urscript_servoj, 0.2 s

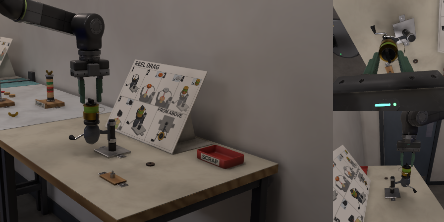R joints -28 44 60 0 76 -68, 619 229 192, 0 0 -100, 99 12 0, 42. Torso joints 488. Camera 364 -1087 469, 35 91 -23, 93 -36 1
servoj([-0.4957, 0.7653, 1.0526, -0.0009, 1.3224, -1.1912])
rq_move(158)
set_torso([0.488])

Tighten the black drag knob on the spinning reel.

servoj([-0.4956, 0.7650, 1.0533, -0.0015, 1.3230, -1.6186])
